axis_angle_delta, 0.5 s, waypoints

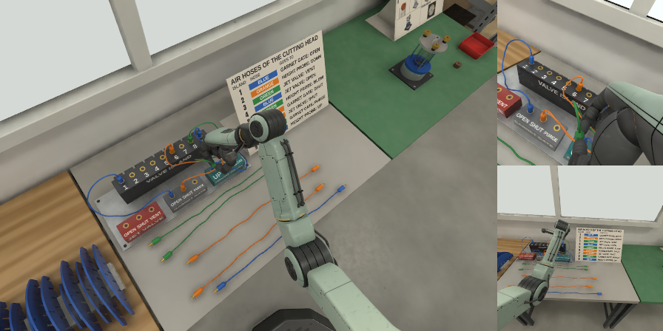R 759 3 152, -19 26 -95, 96 24 -13, 1, tips 22 41 128, 25 69 131, 8 54 76, -14 52 67. Base. Camera 384 187 948, 36 -30 -88, -52 -85 7

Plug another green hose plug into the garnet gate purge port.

position: 3.3 5.9 -4.2; rotation: 0.86 -0.10 0.51 20.0; gripper: 0.0; thumb: 0.1 0.9 -0.4; index: 0.1 -0.8 -0.4; middle: 0.0 0.0 0.0; ring: 0.0 0.0 0.0
base: 0.0 0.0 0.0
